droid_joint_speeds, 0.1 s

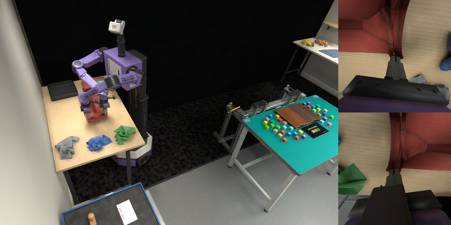R joints 87 -3 72 97 -69 -89 129, 326 111 897, 0 -2 -100, -3 -100 2, 3. L joints 112 16 43 100 97 55 -151, 465 71 896, -1 -3 -100, 40 92 -3, 2. Torso joints 811. Base. Camera 1033 1496 2219, -56 -51 -65, -72 69 8

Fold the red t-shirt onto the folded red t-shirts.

[0.25, 0.43, 0.07, 0.57, 0.06, 0.11, 0.17, 0.99, 0.19, -0.22, 0.17, 0.03, 0.03, 0.23, 0.25, 1.00, 0.000, 0.000, 0.000, 0.00]
